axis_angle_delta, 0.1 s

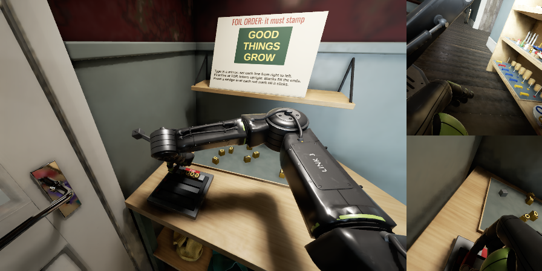R 539 -136 896, 17 14 -98, 64 -77 0, 7, tips 19 32 124, 15 64 125, 6 45 62, -10 43 56, -22 42 51. L -62 381 401, -65 51 -56, 66 75 -7, 96, tips 15 12 123, 21 -106 124, 4 -106 125, -13 -107 122, -28 -104 102. Base. Head -26 31. Camera 102 -39 1297, 77 -38 -51, -44 -90 0

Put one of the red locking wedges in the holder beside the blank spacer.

right position: 0.0 0.0 0.6; rotation: -0.26 0.93 -0.26 0.4; gripper: 0.0; thumb: -0.1 2.5 -1.0; index: 0.5 -2.7 -1.1; middle: 0.0 0.0 0.1; ring: 0.0 0.0 0.0; little: 0.0 0.0 0.1
left position: 0.0 0.0 0.0
base: 0.0 0.0 0.0
